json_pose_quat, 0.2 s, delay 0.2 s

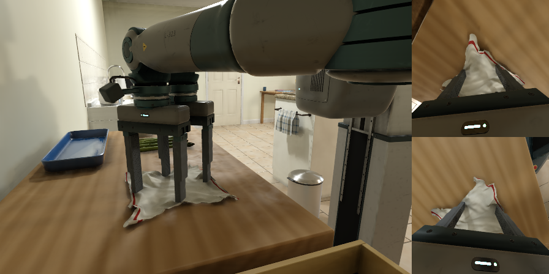R 533 212 17, 0 1 -100, -89 46 1, 92. L 590 294 19, 0 0 -100, 87 -49 1, 90. Base. Camera 539 742 235, -10 -96 -24, -99 11 -2
{"right": {"position": [0.533, 0.212, 0.017], "rotation": [0.000, 0.521, -0.854, -0.003], "gripper": 0.092}, "left": {"position": [0.590, 0.294, 0.019], "rotation": [0.002, 0.864, 0.503, 0.002], "gripper": 0.090}, "base": [0.000, 0.000, 0.000]}

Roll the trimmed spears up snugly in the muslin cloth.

{"right": {"position": [0.534, 0.212, 0.014], "rotation": [0.000, 0.526, -0.850, -0.003], "gripper": 0.089}, "left": {"position": [0.589, 0.293, 0.016]}}
